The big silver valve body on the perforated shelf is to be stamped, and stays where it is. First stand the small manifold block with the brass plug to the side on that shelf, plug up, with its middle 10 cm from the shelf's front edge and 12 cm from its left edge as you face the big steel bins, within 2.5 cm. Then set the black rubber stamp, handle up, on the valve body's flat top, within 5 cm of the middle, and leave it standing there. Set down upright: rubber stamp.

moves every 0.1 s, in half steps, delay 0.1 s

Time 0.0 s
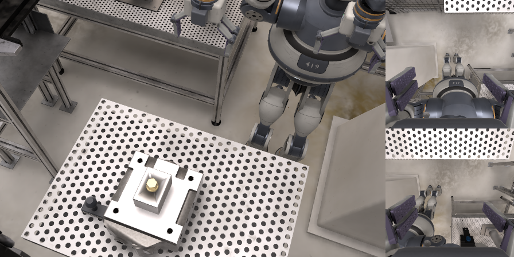C560 R509682417500600500406500535120e549652463 L592682405500600500406500535120e650655420

hold
R497510494502500500500 L497510496502500500500e499500504
R496532489504500499500e514524465 L496528489504500499500e495504509
R494554487506500497500e539556424 L495548485506500497500e498526486
R497560492e556582401 L498556490e505554448
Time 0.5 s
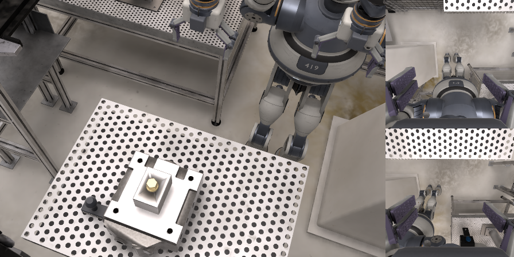C560 R508687416501600502406500535120e550654461 L591686403501600502406500535120e650655421

R501562492502500500500e546590406 L500554502e511572425
R497572484508500499500e517584426 L504546509e506574430
R492580475512500498500e494574444 L503538508498500502500e498568445
R489586472515500495500e484570454 L497546496502500500500e492568455
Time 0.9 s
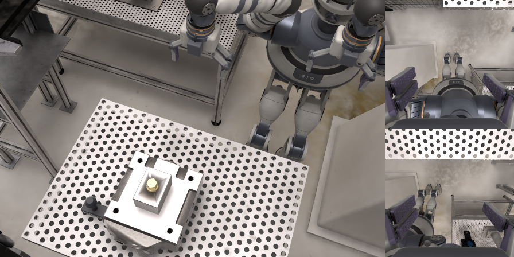C560 R507702412502600506406500535120e558671442 L592697403501600502406500535120e651668409

R492576477513500496500e483566462 L496554487506500499500e487566462
R494554487e485556474 L496544487508500497500e483556475
Le490530490
R500502500
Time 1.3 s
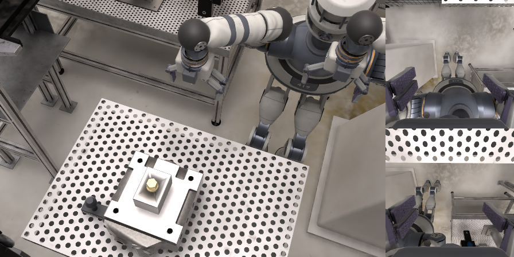C560 R505716408505599513406500534120e555684434 L591707401502600505406500534120e649681401

hold
L500504498500500500500
hold
L500502500
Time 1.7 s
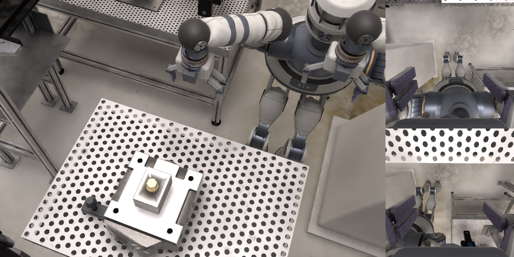C560 R505715408505599513406500535120e555685434 L591706401502600505406500535120e649681401

R500502500502500500500
R495508497504498499500
R488514490506498501500e486500502
R483522483509496505500e482500501
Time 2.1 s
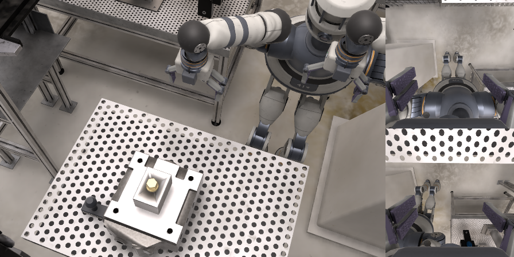C560 R505716408505599515406499534120e554685434 L591706401502600505406500535120e649681401

R479526475510494508500e478500500
R476530466508490511500e471500499
R472530454504488511500e466500502
R471528442498486514500e462502503
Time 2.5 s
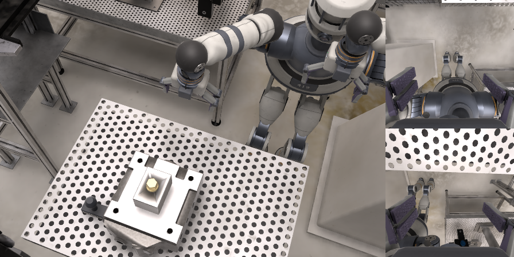C560 R500721402498598521405492529120e549685434 L591706401502600505406500535120e649682401

R475524427491484518500e460502505
R479514414481482518500e461502507
R483498403471484517500e457502510
R486482399460486517500e459500511
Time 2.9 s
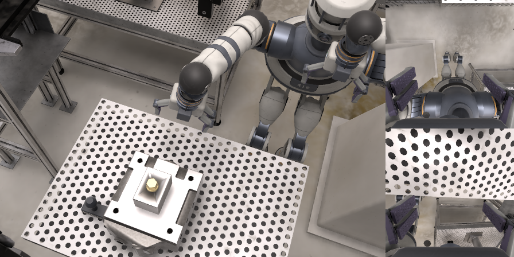C560 R495725387485598513403482519120e540686434 L591706401502600505406500535120e649682401

R490464396452490515500e462498515
R493444402445494510500e462496517
R492428410442498504500e463496519
R486418423441504500500e465498520
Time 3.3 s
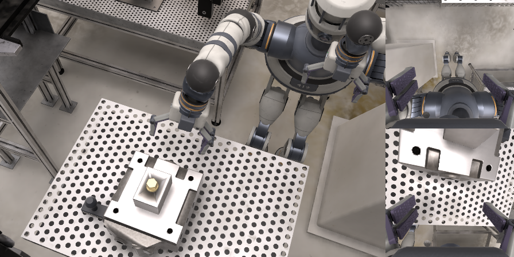C560 R494717367476595481404480520120e532687435 L591706401502600505406500535120e649681401

R483410436443506498500e469496520
R479414453448508495500e473500519
R478420467454508494500e475498521
R478434480462508494500e479498518
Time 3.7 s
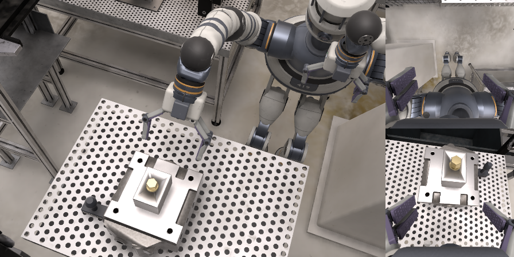C560 R490700355477583449405492530120e526688438 L591706401502600505406500535120e649681401

R481450487473506497500e486498515
R488470492484504499500e492498510
Re497496507
hold
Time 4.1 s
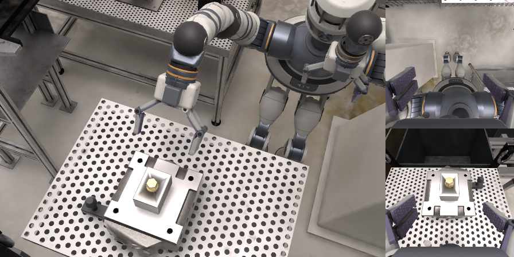C560 R487691353477574437406500535120e523688440 L591706401502600505406500535120e649681401

hold
R500500500
hold
R497506492498500500493
R493522481492500501500
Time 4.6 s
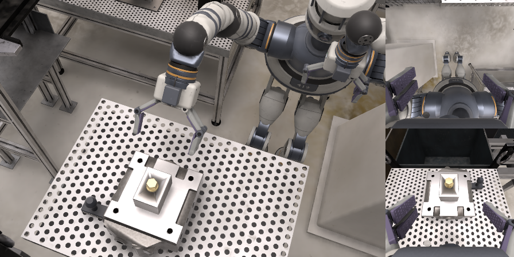C560 R487691353476574437406500535120e523687440 L591706401502600505406500535120e649681401

R486542464487500504479e464496535
R481556449479498508500e453504535
R481562438477498508467
R481564438479498506500
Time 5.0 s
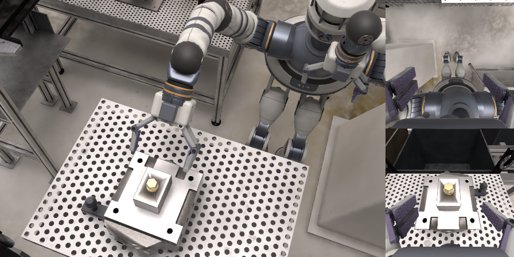C560 R484700345474566430406500535111e517687445 L591706401502600505406500535120e649682401

R483554448485498505482
R485540462
R490522477496500501500
R496510489
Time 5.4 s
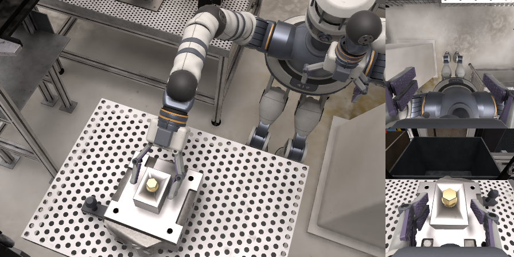C560 R481710335473560424406500534082e514691443 L591706401502600505406500535120e649682401

L500500500
hold
R500500500500500500460
R500500500500500500460
R500500500500500500460
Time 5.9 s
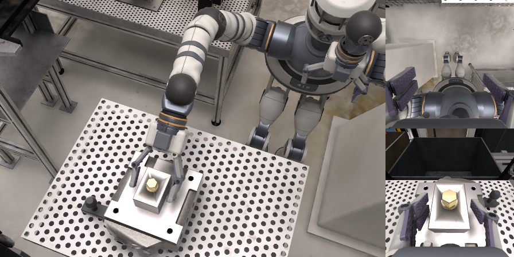C560 R481711334473559424406501534082e513692441 L591706401502600505406500535120e649682401

hold
R500500500500500500460
R500500500500500500490
R500500500500500500490
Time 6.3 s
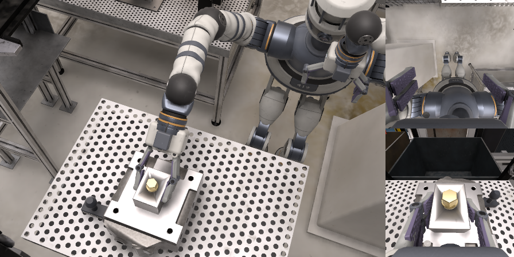C560 R481711334473559424406501534060e513692441 L591706401502600505406500535120e649682401

R500500500500500500490
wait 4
R507484503
R517466505
R544448510498496502500
R570450518498492502500e513468530
R594468526500488500500e487478543
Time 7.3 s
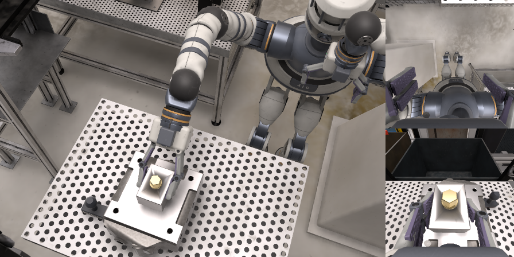C560 R485706335474559424406500533060e516690442 L590706401502600505406500535120e649682401

R609486530500486498500e467496542
R613496529498484500500e464506535
R615498530498484500500e472506525
R615498530500484498500e482502515
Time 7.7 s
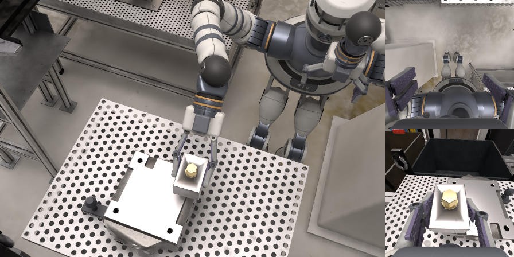C560 R505703340479559422403499525060e512688450 L591707401502600505406500535120e649682401

R615504530500484498500e491502508
R610518527500484500500e489510498
R602532527500486500500e486518488
R585550522502490500500e478530478
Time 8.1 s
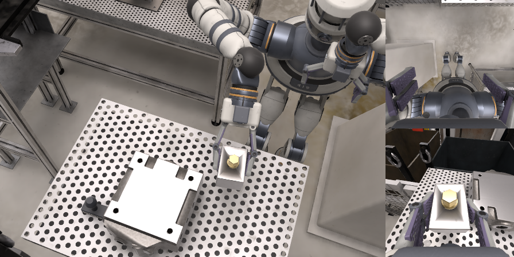C560 R528705346487558420401499515060e509688452 L591707401502600505406500535120e649682401

R568568518502492498500e472542470
R547578512500494498500e470550471
R530578509e475544476
R517562505
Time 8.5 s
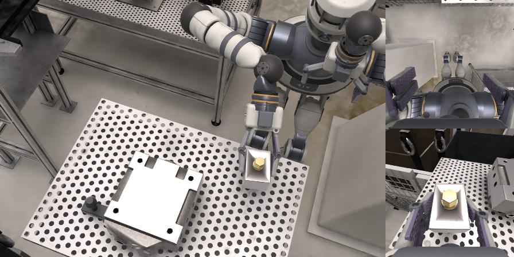C560 R543717350492559419400499510060e505696448 L591707401502600505406500535120e649681401

R511540504
R505520503
hold
R500498502
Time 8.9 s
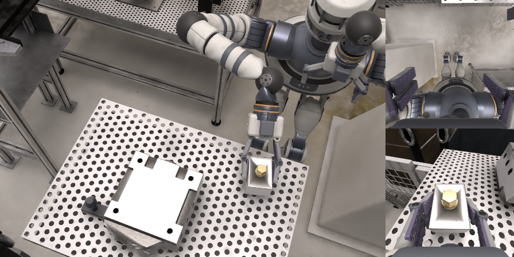C560 R545727351492559419400500509060e503699445 L591707401502600505406500535120e649681401

hold
hold
R500500502
R500504502
R500508502
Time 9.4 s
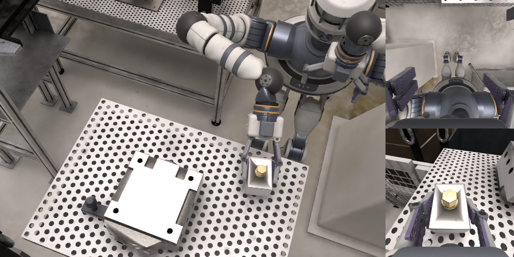C560 R545728351492559419400500509060e502700445 L591706401502600505406500535120e649681401

R500508502
R500508502
R500508502
R500508502
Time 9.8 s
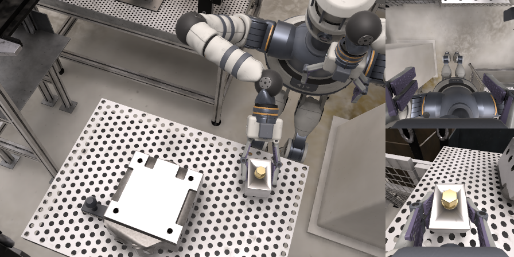C560 R545730351492559419400500509060e502700445 L591706401502600505406500535120e649681401

R500508502
R500508502
R500508502
R500508502
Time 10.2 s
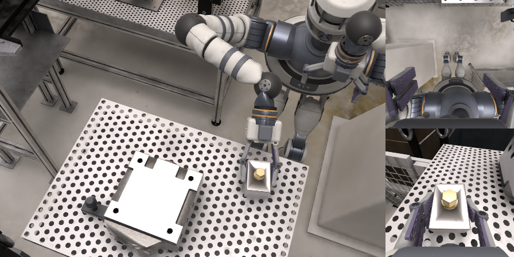C560 R545733351492559419400500509060e502701445 L591706401502600505406500535120e649681401

R500508502
R500510502
R500496502
hold
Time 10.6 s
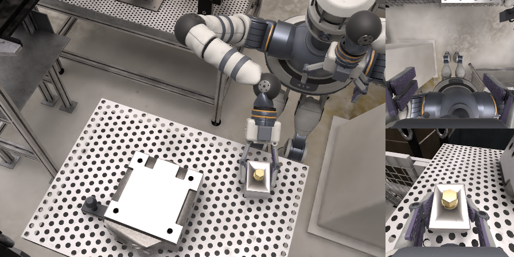C560 R545734351493558419400500509060e501701445 L591706401502600505406500535120e649681401

hold
hold
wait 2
R500500500500500500530
hold
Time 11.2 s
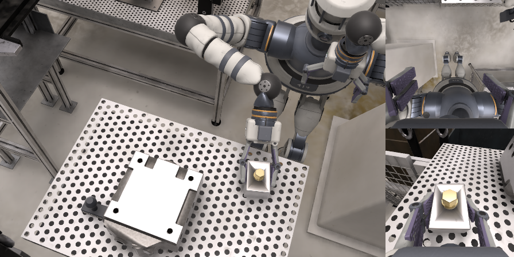C560 R545733351493559419400500509060e501701445 L591706401502600505406500535120e649681401

hold
hold
hold
hold
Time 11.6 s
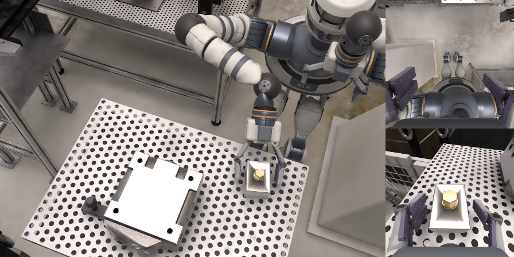C560 R545733351493559419400500509090e501701445 L591707401502600505406500535120e649681401

hold
hold
R502482502
R501462504
R501432508498500500500e505488507
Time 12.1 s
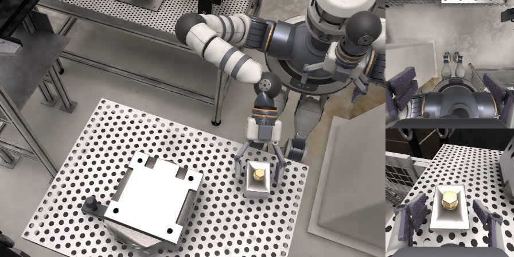C560 R545731351493559419400500509090e502701445 L591707401502600505406500535120e649681401

R500414510e507490503
R488400510498502500500e505488507
R472402511496502501494e499494508
R439430511496504501500e481508518
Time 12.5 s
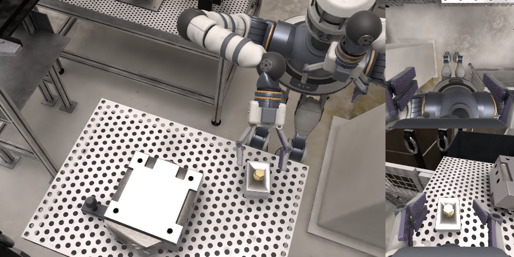C560 R544714353492558419400500509090e503698447 L591706401502600505406500535120e649681401

R408462508496504501489e464520529
R389486505494506501500e456528538
R387496506494506501486e456532540
R388500508494508501500e462532537
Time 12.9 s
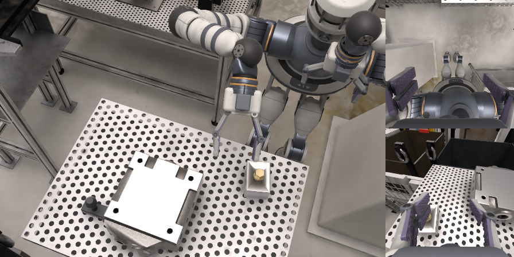C560 R525706355490555417401500512076e497701452 L591707401502600505406500535120e649681401

R388500508496508501496e465532535
R388502508496506501500
R387500506496506501495
R387502506496506503500
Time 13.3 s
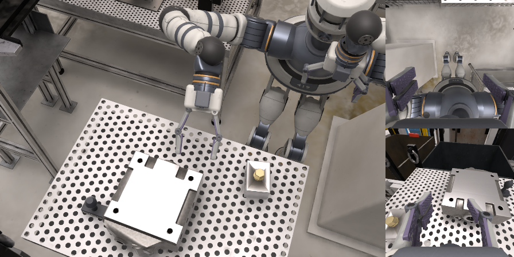C560 R502706356487553416401500516067e490708459 L591706401502600505406500535120e649681401

R388500508494506503496
R386502508494508501500
R388502508494508501495
R390500507496506501500e492520501
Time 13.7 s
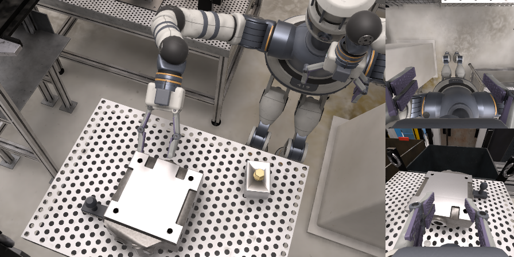C560 R479707357483550415402500520057e486712464 L591706401502600505406500535120e649681401

R387502506496506503493
R389510495494508501500
R400518483494508501500
R421534467496508503500
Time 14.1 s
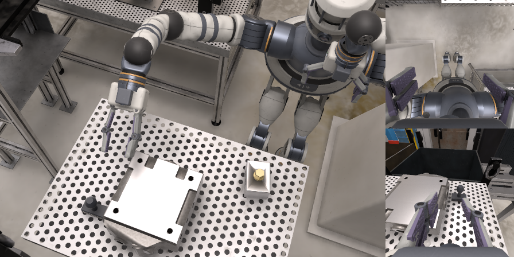C560 R457708357480548415403500524048e485715463 L591706401502600505406500535120e649682401

R446540459496508503500
R467536461
R481524473
R493512485498504500500
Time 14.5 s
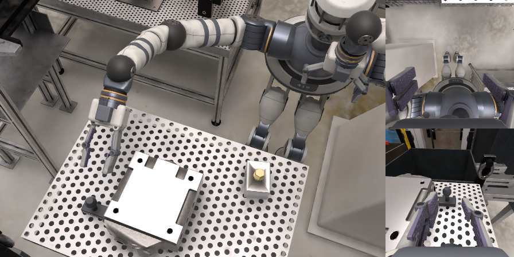C560 R446715350476546415404500527048e487717455 L591706401502600505406500535120e649681401

R499504492
hold
hold
hold
R499510484494498503500
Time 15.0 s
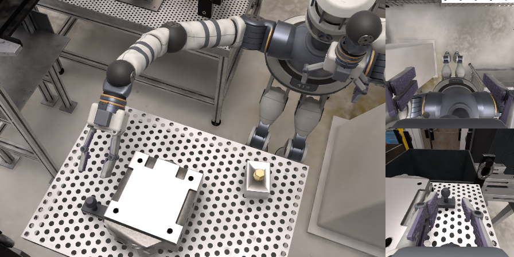C560 R445716349475546415404500528048e487718453 L591706401502600505406500535120e649681401

R498520468487496504493
R495532450481496505500
R494534444479496506500
R492532445483496505500
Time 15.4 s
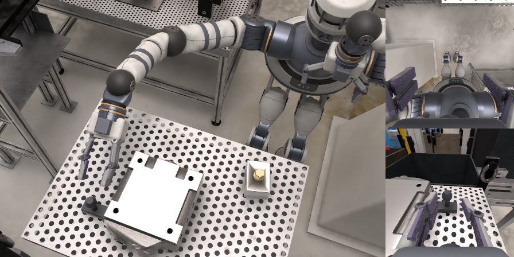C560 R445720343475539411404500526048e487721451 L591706401502600505406500535120e649681401

R491524451489498504500
R493520459
R494514468
R495508483
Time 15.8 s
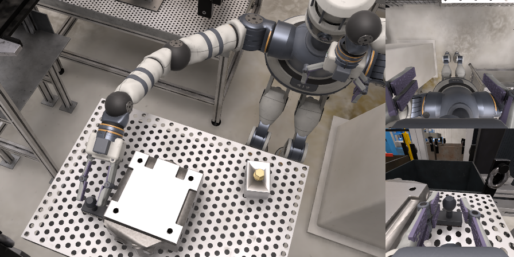C560 R443725333477531408403500524041e491726442 L591706401502600505406500535120e649681401

hold
R500500498
R500500498500500500460
hold
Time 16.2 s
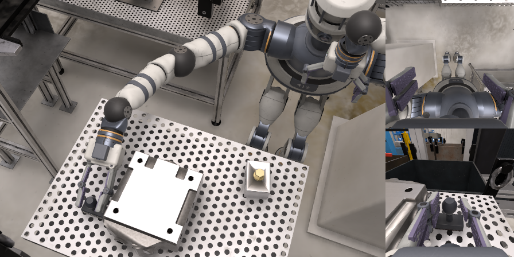C560 R443727331476530408403500525041e494726438 L591706401502600505406500535120e649681401

hold
hold
hold
hold
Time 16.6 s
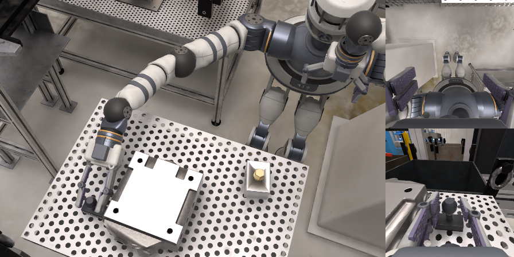C560 R443727331477530408403500525037e495726437 L591706401502600505406500535120e649682401

hold
hold
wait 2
R501484504
R502466510
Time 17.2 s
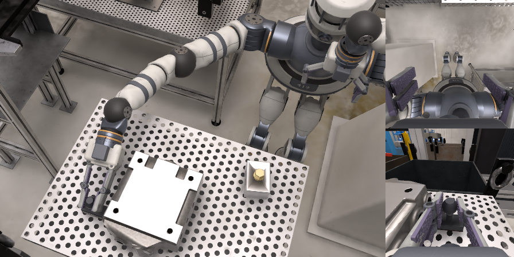C560 R443726331477530408403500524026e495726437 L591706401502600505406500535120e649682401

R506442521
R508426531
R509416539
R515416540e493468530
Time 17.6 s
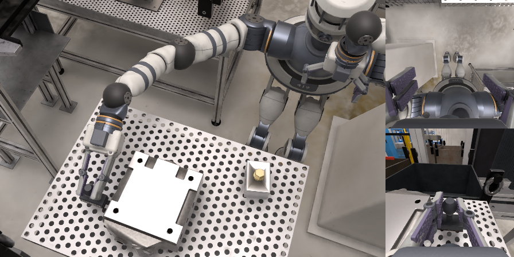C560 R444714336476530408403500525026e494721440 L591706401502600505406500535120e649682401

R526418534
R543426525
R568448504
R589474484
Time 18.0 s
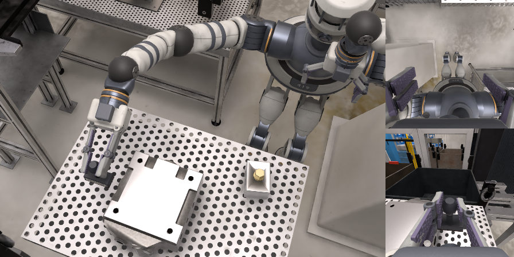C560 R450698342476530408403500525026e493714446 L591706401502600505406500535120e649682401

R600494468
R598502466e504496501
R588508470
R575510475
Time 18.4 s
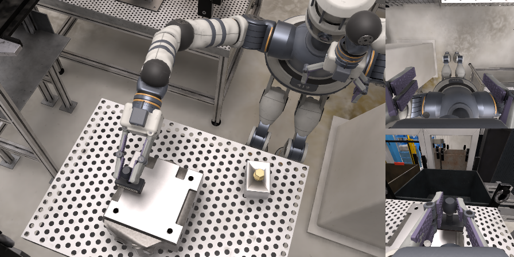C560 R470696336476530408403499525026e493711449 L591706401502600505406500535120e649681401

R554512482
R536508487
R517506495
hold
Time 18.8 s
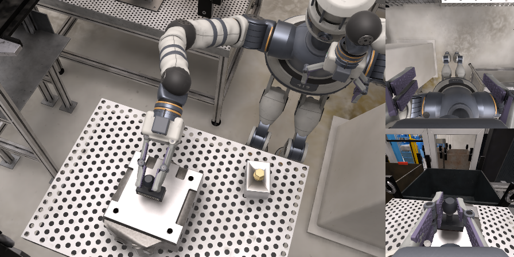C560 R480699333476530408403500525026e494710448 L591706401502600505406500535120e649681401

R500500500
hold
hold
R500502500
R500506500
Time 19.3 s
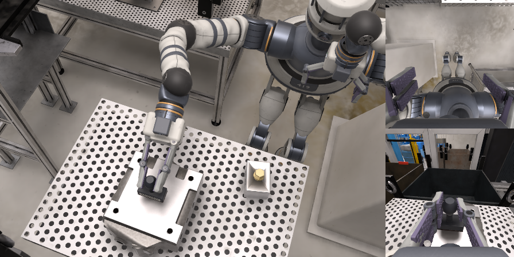C560 R480699333477530408403500525026e494710447 L591706401502600505406500535120e649681401

R500512500
R500512500
R500512500
R500512500
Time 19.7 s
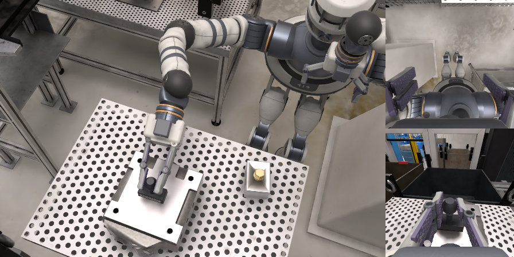C560 R480701333476530408403500525026e493710448 L591706401502600505406500535120e649681401

R500512500
R500512500
R500512500
R500512500
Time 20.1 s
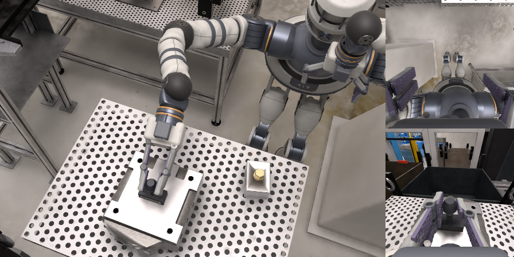C560 R480703333476530408403500525026e493711448 L591706401502600505406500535120e649681401

R500512502
R500500500500500500500
hold
hold
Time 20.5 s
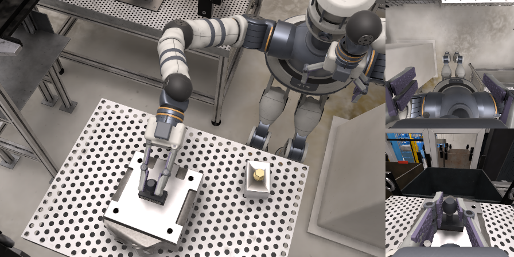C560 R480704333476530407403499524026e492712449 L591707401502600505406500535120e649681401

hold
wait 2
R500500500500500498539
hold
hold
